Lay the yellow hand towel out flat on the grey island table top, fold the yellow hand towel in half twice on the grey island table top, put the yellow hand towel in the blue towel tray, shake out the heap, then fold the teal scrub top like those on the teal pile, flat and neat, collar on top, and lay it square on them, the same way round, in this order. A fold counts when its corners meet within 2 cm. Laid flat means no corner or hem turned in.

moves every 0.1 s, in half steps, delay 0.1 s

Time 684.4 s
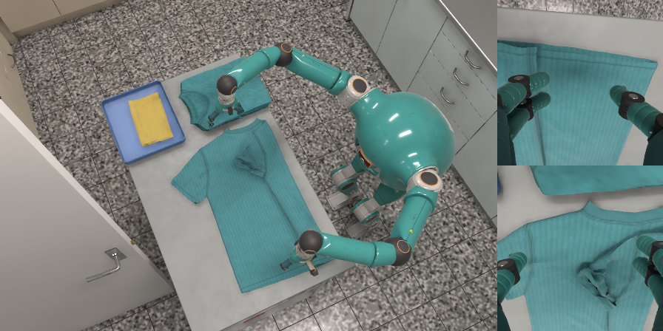C566 R474908483493600497591508541109t500437645i512563647m488562646e531872533 L535908338488599494410487459059t500539646i512462647m488462647e613873338

R507514477t500504500i500497499m500496500 L481514572
R507518474501500499500i500496499 L479518586501502496500
R507516474t500505501i500499501m500497501e496496486 L482516586
R509514473500500497500t500501500i500496500m500496500 L483514587503500497500e470496527
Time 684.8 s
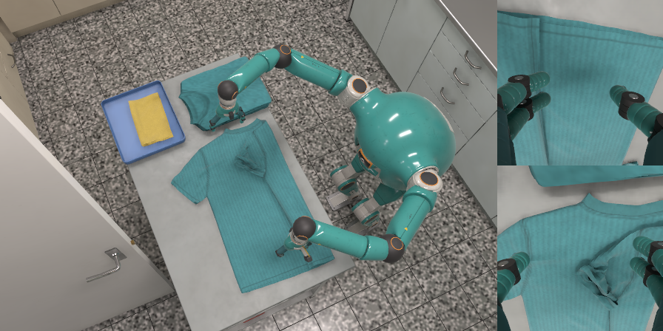C566 R476911478494600498591506541101t500441645i512559646m488559646e530872531 L531911355491599495409489460059t500539646i512462647m488462647e607875343

R510512474500500497500t500502500i500494500m500494500 L484514586
R509516475t500502500i500496500 L484514586503500497500
R507520474501500499500t500503500i500495500m500495500 L483520587
R507516474500500497500t500503500i500496500 L483514584503500497500
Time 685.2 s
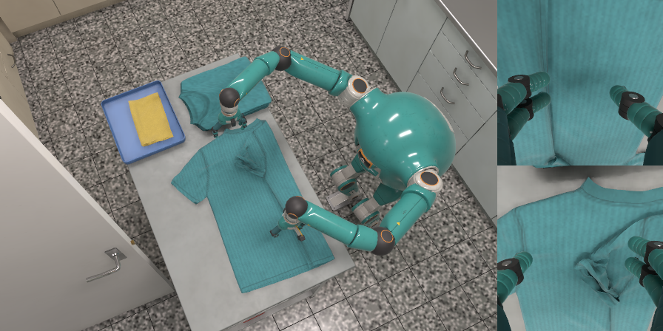C566 R478914472495600499591505541093t500443645i512554647m488553646e529873528 L527914374492600496409492460059t500539646i512462647m488462647e599875349

R509516475500500497500t500503500i500495500m500495500 L483512584503500497500e463498544
R509516475t500504500i500495500 L483512584501500496500
R509516475501500499500t500504500i500495500m500495500 L480514585501500496500
R507516474t500504500i500496500 L480514585
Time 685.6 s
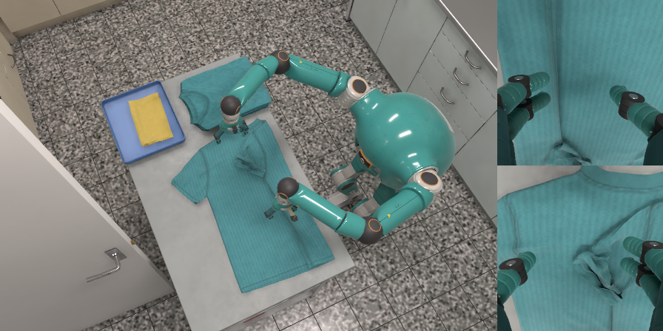C566 R480918467497600499591503541084t500447645i512548647m488548646e527874525 L523917392496600497409495459059t500539646i512462647m488462647e591875360

R507518474500500497500t500504500i500495500m500495500 L482516586501500499500
R507516474500500497500t500504500i500496500 L482516586503500497500e468500562
R509514475501500499500t500507500i500495500m500495500 L479516586503500497500
R509514475501500499500t500504500i500496500 L479516586501500499500
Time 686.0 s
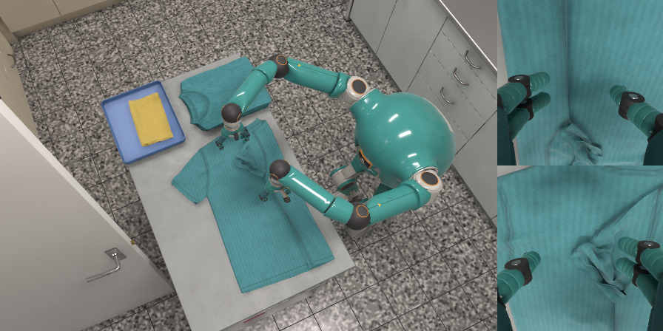C566 R481921462498600500591501541074t500452645i512544647m488543646e526876521 L519921411498600498409497459059t500539646i512462647m488462647e583876373

R507514474t500507500i500495500m500495500 L482516586503500497500
R507516474500500497500t500501500i500497500m500497500 L484514586
R507516477t500508500i500492500m500492500 L488510581501500499500
R504510487t500501500i500499500m500499500 L493506553
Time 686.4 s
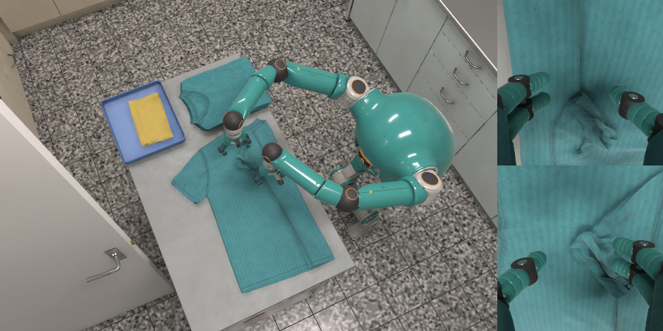C566 R483925456500600500591500541064t500458645i512539647m488538646e525877517 L516923429500600500409500459059t500539646i512462647m488462647e578878390

Rt500509499i500494499m500494499
R501500499t500501500i500502500m500502500
hold
hold
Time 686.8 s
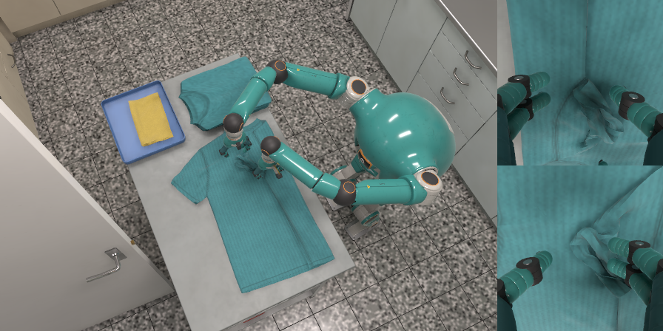C566 R483925455500600500591500541056t500463645i512536646m488536646e525877517 L515924431500600500409500459059t500539646i512462647m488462647e578878392

Ri500501500
R499506499498500496500t500502500i500499500m500499500 L499508507503500503500t500495500i500505500m500505500
R497518494495500490500t500508499i500494499m500494499 L495522520506500511500e501504482
R497528492491500486500t500505500i500495500m500495500 L493532529508498515500t500489500i500511500m500511500
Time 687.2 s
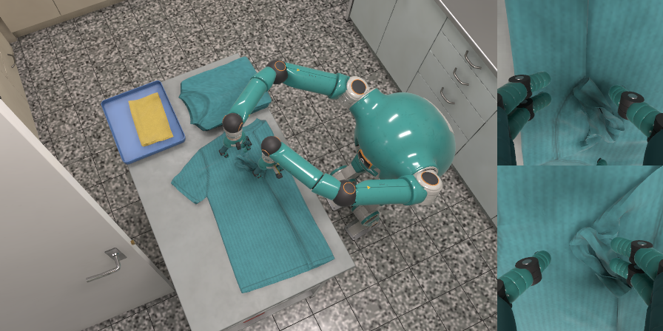C566 R483926455502600499591498541058t500462645i512538646m488538646e525877517 L515925432498600501409499459056t500537646i512464647m488464647e578879391

R498530490488500486500t500505500i500495500m500495500 L490534532509498517500t500494499i500504500m500504500
R498532490489498485500t500504501i500490501m500490501 L492536533509500517500t500497500i500503500m500503500
R495530490489498485500t500505500i500496500m500496500 L493532531511500518500t500494500i500505500m500505500
R495526493491498489500t500505500i500495500m500495500 L497528524509498514500t500495500
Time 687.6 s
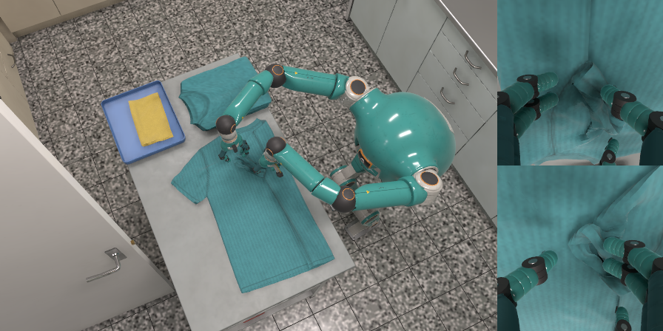C566 R483933453515599491590491542041t500470646i512528647m488528647e523883514 L513933440484598508410489458041t500529646i512471647m488471647e578883386

R497522497t500501500i500499500m500499500 L498522511t500495500i500505500m500505500
R499520501t500505499i500495499m500496499 L499516504t500495500i500505500m500505500
R500518503t500503500i500497500m500497500 L499514501i500505500m500505500
R500518503t500505499i500497499m500497499 L499514499t500496499i500503499m500503499
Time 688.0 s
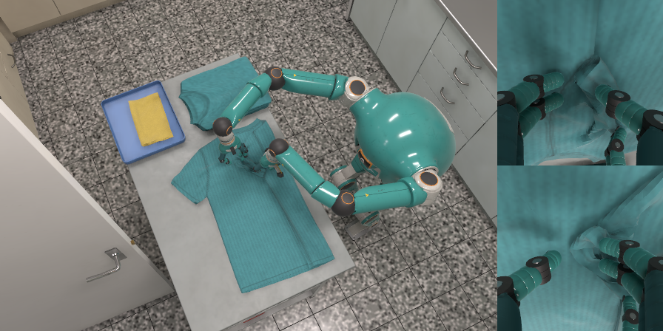C566 R482938453516598489590490543033t500474645i512525646m488525646e523885515 L512937442481598510411487457028t500522646i512477647m488477647e577885385

R501518501t500511497i500492498m500492498 L499516499t500489496i500509497m500509497
R500518500t500502500i500499500m500499500 L499514499t500499500i500501500m500502500
R500516500t500497501i500501501m500501501 L499514501t500502501i500500501
R501512501 L500510500
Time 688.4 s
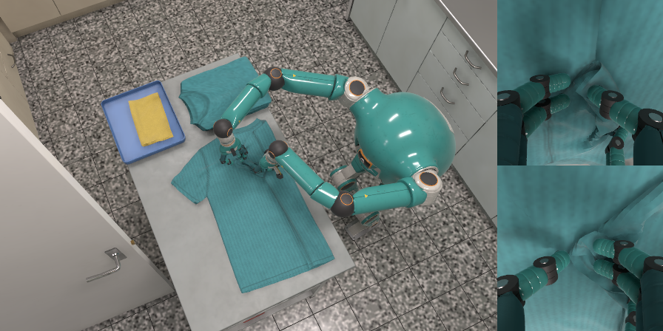C566 R483942453516598489590490543026t500479645i512522646m488522646e522887515 L512940442481598510411487457020t500518645i512481646m488481646e577887384

L500506500
hold
Ri500501500
hold
Rt500501500i500499500m500499500 L500498500t500498499i500502499m500502499
R503500500t500507498i500495499m500495499 L499496499499500501500t500494498i500505499m500504499
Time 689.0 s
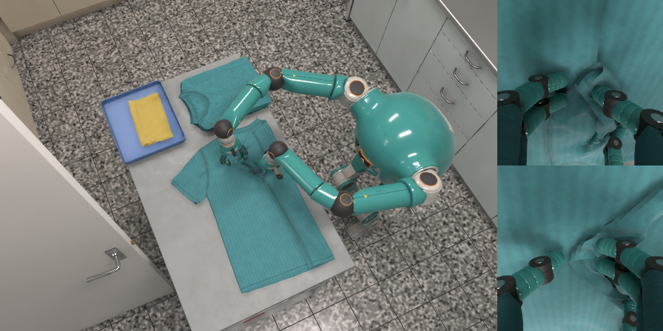C566 R483942453516598489590490543031t500475645i512523646m488523646e522887516 L512941442481598510411487457023t500521645i512480647m488480646e577888384

Rt500504500i500496500m500496500 L497496494t500489496i500509497m500508497
R504500501499502499500t500504501i500496501m500496501 L497496494t500485494i500512496m500511496
R506500500t500502501i500497501m500497501 L497496494t500490497i500508498m500508498
Rt500503500i500496500m500496500 L497496497t500506503i500496502m500496502
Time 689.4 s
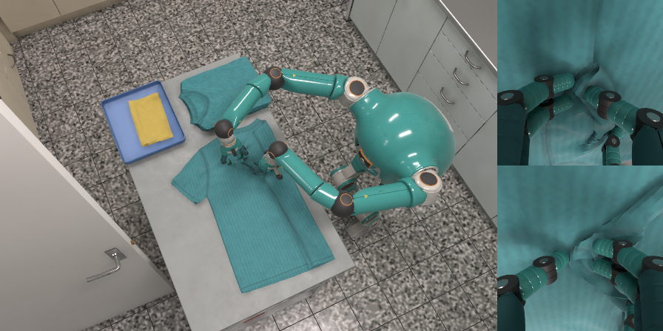C566 R484942453517598488590490542022t500480645i512519647m488519647e523887517 L511940441480598510411486457001t500508641i512490643m488489643e577887384

R503500500t500506498i500495498m500495498 L497498497t500503503i500499502m500499502
Rt500513495i500490496m500490496 L497498500t500495499i500505499m500505499
R501500501t500516493i500487495m500487495 L497498500t500488495i500510497m500510497
Ri500490497 Lt500489495i500509496m500509497
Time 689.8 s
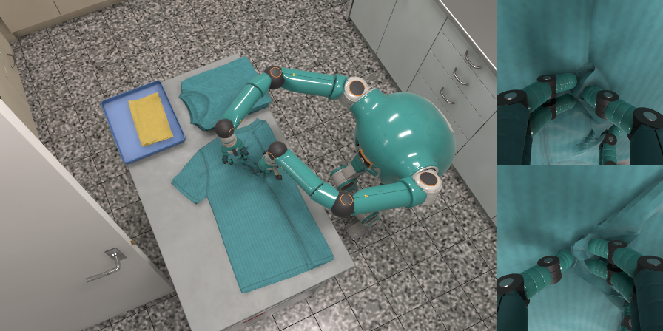C566 R484942453517598488590490542005t500490642i512512644m488512644e523887517 L511940441480598510411486457000t500507642i512492644m488491644e577887384

Rt500508497i500493498m500493498 Lt500494498i500506498m500505499
Rt500505499i500495499
Ri500494498m500496499 Lt500493497i500507498m500506498
Rt500505498 Lt500492496i500508497m500507497
Rt500505498i500493498m500496500 Lt500491496
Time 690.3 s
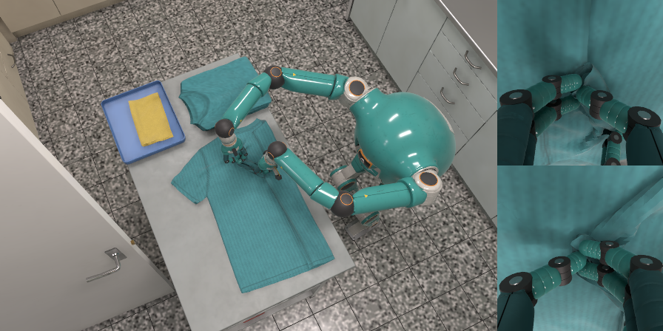C566 R484942453517598488590490542000t500497640i512507643m488504642e523887517 L511940441480598510411486457000t500505642i512494644m488494644e577887384

Li500508497m500507497
Rt500505498i500493498m500496499
Rt500505498i500494498m500495498 Li500509496m500508497
Rt500505498
Rt500506498i500495498m500495498
R500498500 L500498500t500490495
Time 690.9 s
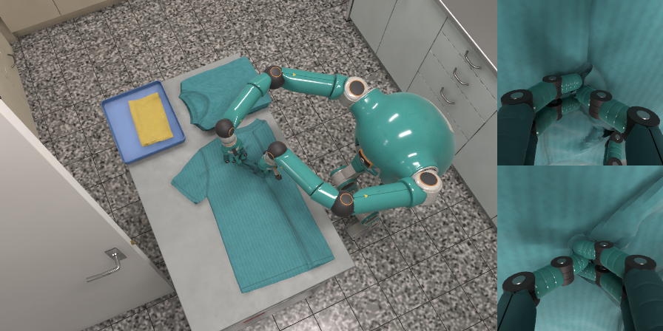C566 R484942453517598488590490542000t500500640i512502643m488503643e523887517 L511940441480598510411486457000t500505642i512494645m488494644e577887384

R503490503m500495498 L500492500
R507482507i500495498m500494498 L497484500
R510478509t500506497 L497480500e503482503
R509478511 L499478499500502500500
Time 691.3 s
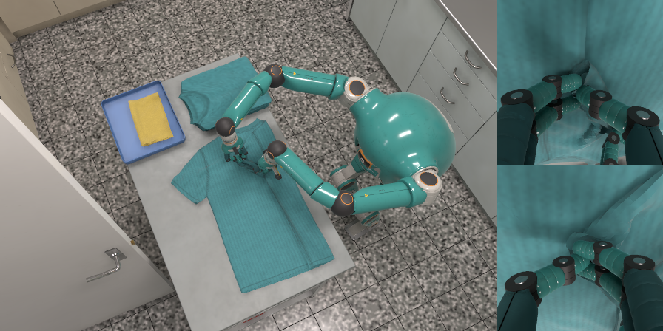C566 R485940454517598488590490542000t500500640i512501643m488502643e523886518 L510937441480598510411486457000t500504642i512494645m488494644e577886385

R510476509i500495498m500494497 L497478497
R510476509 L499480499
R510476509 L497480500
R510480507m500494498 L496482499
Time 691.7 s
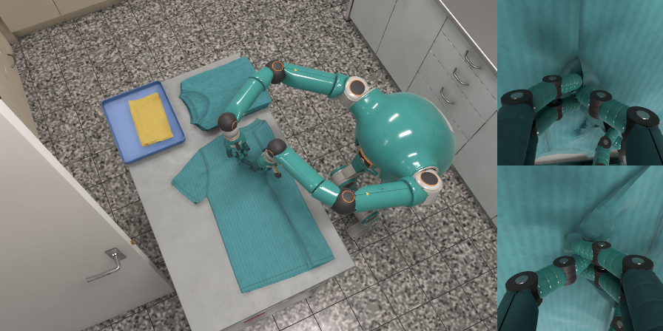C566 R487934456517598488590490542000t500501640i512500642m488502643e524883521 L510933440480598510410486458000t500504642i512494645m488494644e578883385

R507488504 L497490500
L499496499
Rt500506497m500494497
Rm500494497
L500500500
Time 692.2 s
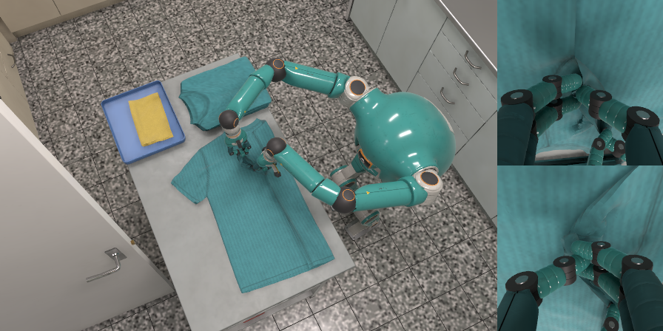C566 R489932457517598488590490542000t500501640i512500642m488501644e525882523 L509931440480598510410486458000t500504642i512494645m488494644e578882386

hold
Ri500495498
hold
Rm500494497
Rt500506497
hold
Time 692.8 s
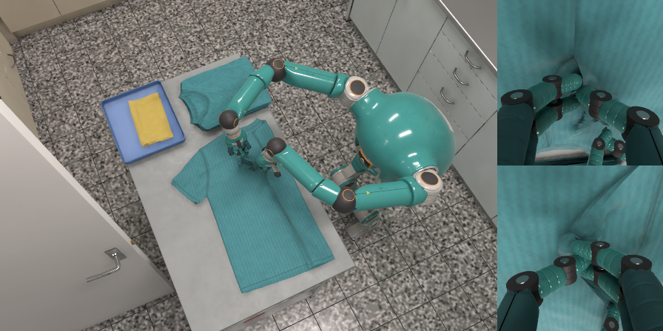C566 R489932457517598488590490542000t500502641i512499642m488501644e524882523 L509931440480598510410486458000t500504642i512494645m488494644e578882386

Rm500493497
hold
Rt500506497
hold
Rt500507497
R500498503t500506497i500496499m500494497 L500496497
R500492508492500500500t500499500i500502501m500499500 L500490492503500494500
R501486514485500502500t500490503i500509503m500507502 L499482486504500490500
R501484520482502502500t500480505i500519504m500517503 L501478484505502488500
R501486520482502502500t500487504i500512503m500510502 L501478484505502488500
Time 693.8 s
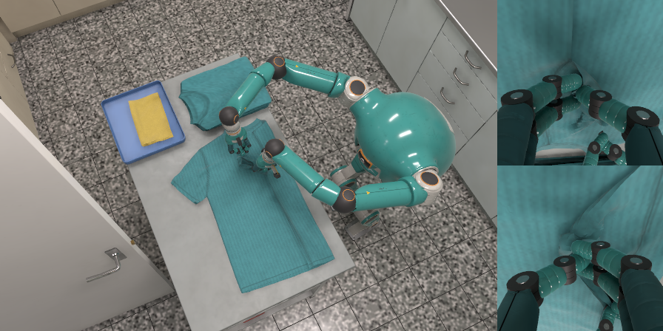C566 R489931458516597483590493542000t500500641i512501644m488502644e526882527 L509929438484598511410490458000t500504642i512494645m488494644e578882387

R501486520482502502500t500483503i500515502m500514501 L501480484505502488500
R502488518483502501500t500494500i500505500m500505500 L504478487504502490500
R504492514484502497500t500488500i500511500m500512500 L508478491504502493500
R503496511486500495500t500496500i500504500m500505500 L513478495504500493500
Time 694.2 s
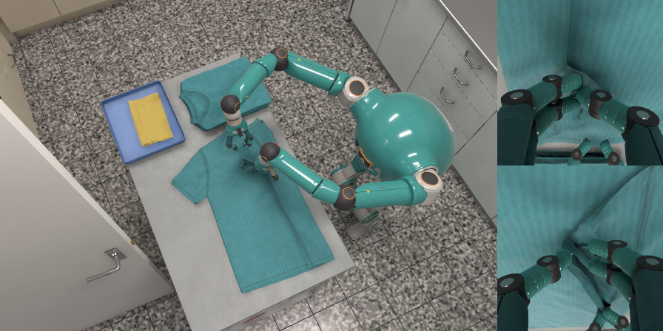C566 R489927463514594468591500541019t500481645i512517647m488517646e529883538 L510923435493599516409500459000t500504642i512494645m488494644e578880388

R502496510486500495500t500489500i500511500m500511500 L515476495503500494500
R502496510484500494500t500496500i500505500m500505500 L515476495503502494500
R503496511485500492500t500488500i500512500m500512500 L513478495503502494500
R502498510487500494500t500491500i500510500m500510500 L513480495503500494500
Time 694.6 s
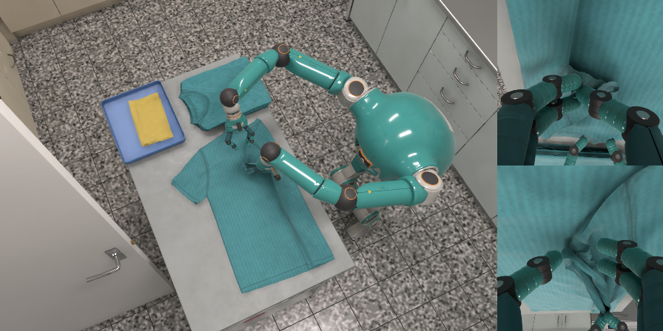C566 R490926465519589458591500541037t500472645i512526647m488527647e531884542 L513919434497598518408505460000t500504642i512494645m488494644e578878387

R500500506t500492500
hold
hold
L500500500
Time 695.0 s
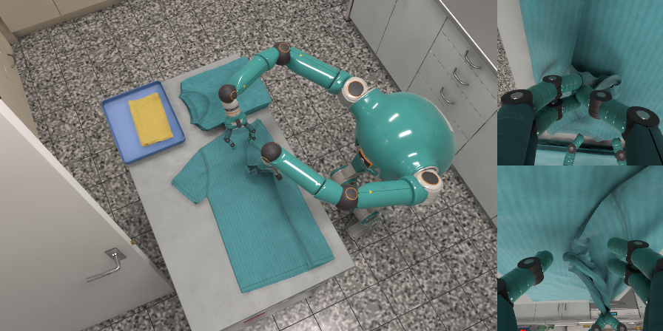C566 R490926466520587454591500541055t500463645i512535647m488536646e532884544 L515916434499598519409507460000t500504642i512494645m488494644e579878387

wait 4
R497502476504496493500t500502500i500498500m500498500e486496468
R495504455506492487500t500504500i500497500m500497500
R493506442508490483500t500503500
R493506445508490483500t500503500i500497500m500497500
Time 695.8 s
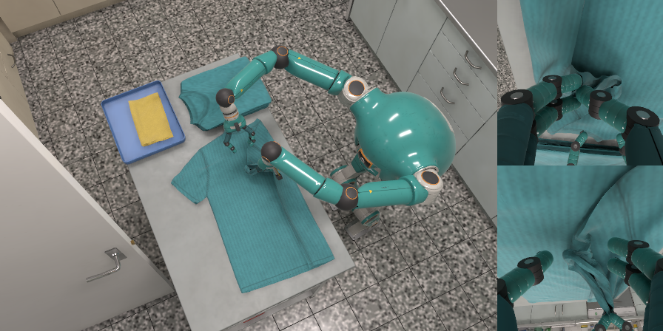C566 R490927459528586458589493544052t500465645i512534647m488534646e527885532 L515916434499598519409507460000t500504642i512494645m488494644e579878387

R495504446506488484500t500509498i500493499m500493499
R495506446508490485500t500505500i500495500m500495500
R496506445509490484500t500504500i500495500m500495500
R497506446508490485500t500500501i500499500m500500501
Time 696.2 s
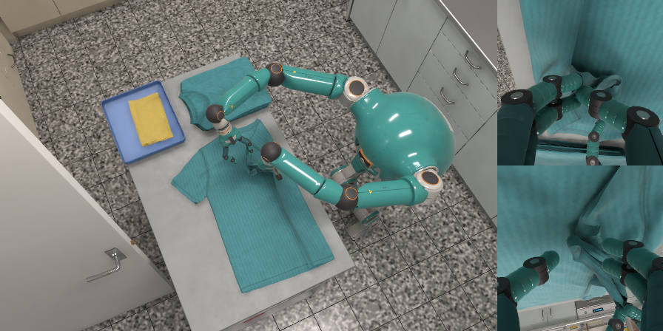C566 R489928448542584466584479551040t500472645i512528646m488529646e522887511 L515916434499598519409507460000t500504642i512494645m488494644e579878387

R504514463504494490500t500506499i500495499m500495499
R509520484t500502500i500498500m500498500
R513522495t500508498i500494499m500493499
R514522494t500498501i500501501m500500501
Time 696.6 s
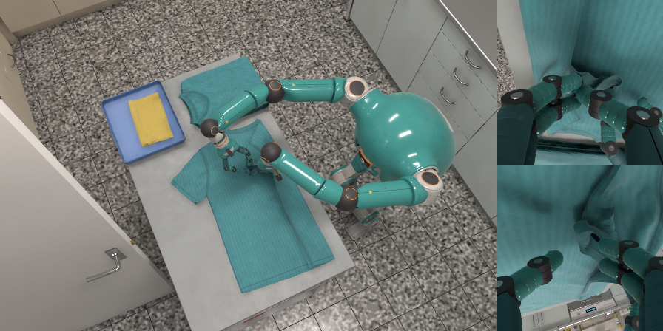C566 R490931441548582469580473553033t500475645i512525646m488526646e522890504 L515916434499598519409507460000t500504642i512494645m488494644e579878387

R512522492
R512522492
R513522495
R513520495m500501500
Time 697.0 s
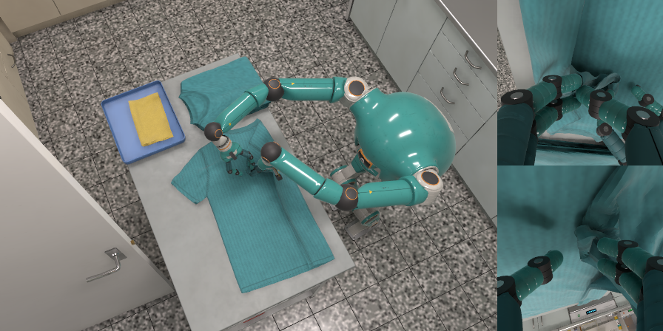C566 R493936440548582469580473553035t500473646i512526647m488525647e521892507 L515916434499598519409507460000t500504642i512494645m488494644e579878387

R507512495
hold
hold
Rt500501500i500499500m500498500
R504502501t500502499i500498499m500498499
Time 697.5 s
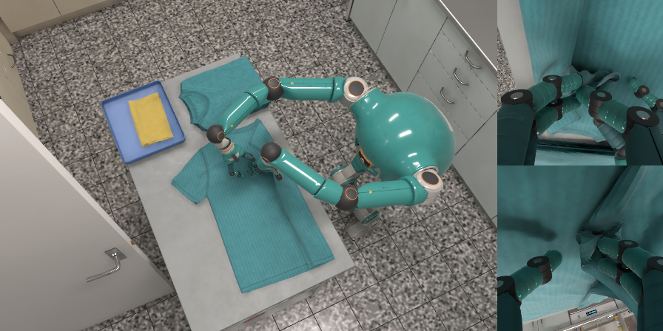C566 R494938439548582469580473553035t500473646i512526647m488526647e521893508 L515916434499598519409507460000t500504642i512494645m488494644e579878387

R506502503t500507498i500494498m500494498
R507502504t500505500i500495500m500495500
R507502504t500507501i500492501m500492501
R507500504i500496501m500496501
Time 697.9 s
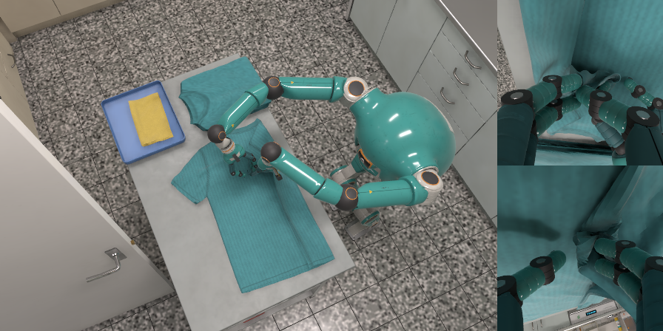C566 R496938440548582469580473553025t500479645i512521646m488521646e521893510 L515916434499598519409507460000t500504642i512494645m488494644e579878387

R507500504t500505499i500496499m500496499
Rt500503500i500497500m500496500
Rt500505500i500495500m500495500
hold
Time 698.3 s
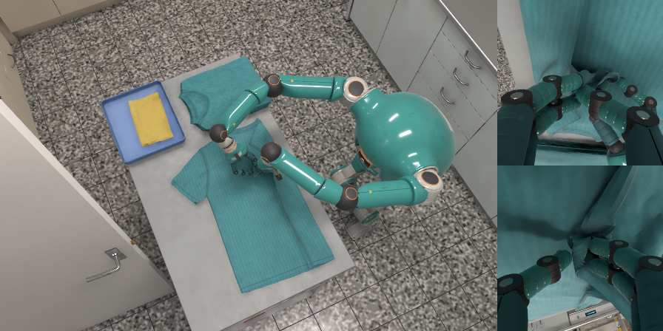C566 R497939440548582469580473553015t500484645i512516646m488516646e521892511 L515916434499598519409507460000t500504642i512494645m488494644e579878387

Rt500504500i500495500m500495500
Rt500504498i500497499m500496499
Rt500511496i500492497m500491497
Rt500516493i500488495m500488495
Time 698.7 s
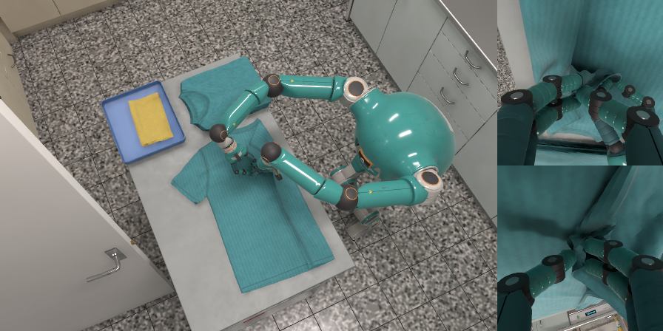C566 R497939440548582469580473553005t500489645i512511646m488510646e521892511 L515916434499598519409507460000t500504642i512494645m488494644e579878387

Rt500514494
Ri500491497m500491496
Rt500510495
Rm500490496
Rt500511494i500491496
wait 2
R502488507502502504500 L503498500
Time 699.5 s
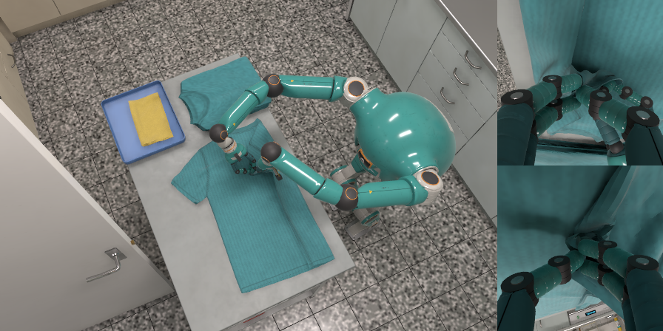C566 R497939440548582469580473553000t500495643i512506645m488506645e521892511 L515916434499598519409507460000t500504642i512494645m488494644e579878387

R504476514503502508500 L504496501
R505470518503502511500 L507496501
R505474518505504510500 L509496502
R504472517505504510500 L507496501
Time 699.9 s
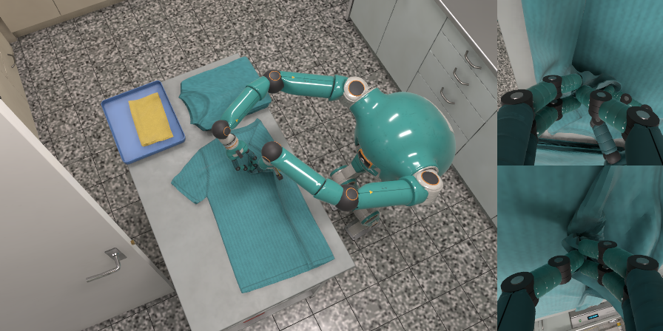C566 R497934443542586470583477551000t500495643i512506645m488506645e522888517 L516916434499598519409507460000t500504642i512494645m488494644e579877386

R504472517503502508500 L506496500
R505472515503502508500 L506496500
R505472515505504510500 L507498501500502500500
R506472517505504510500 L508498500
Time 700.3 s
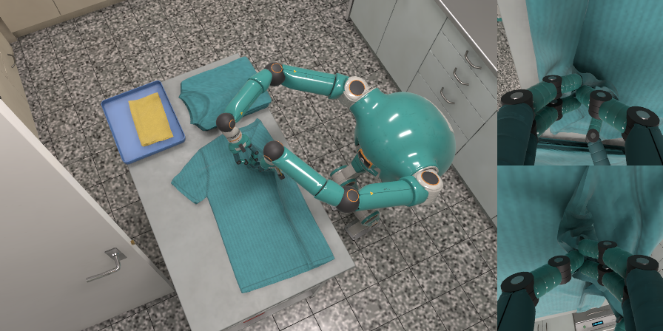C566 R498928447535589472585481548000t500495643i512506645m488506645e524884522 L517915434499598519409507460000t500504642i512494645m488494644e579877385

R508474515503502508500e509476519 L507498498
R505484510
L501498501
hold
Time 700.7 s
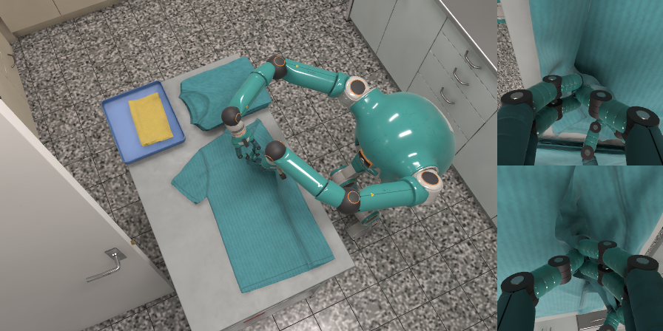C566 R499924449530591473587485547000t500495643i512506645m488506645e525881524 L518915434499598519408507461000t500504642i512494645m488494644e580877384

hold
L500500500
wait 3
R501498501501502501500 L501500501
R509490508503502503500 L510498504e503490494
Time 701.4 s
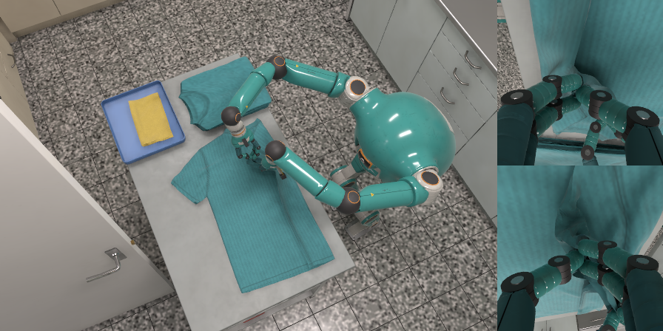C566 R499924449531591473587484547000t500495643i512506645m488506645e525881525 L518914434499598519408507461000t500504642i512494645m488494644e580877384

R516480515503502506500 L517494508499498501500
R522474517505502507500 L520492507
R526472519506502508500 L522492509
R526474519506502508500 L522492509
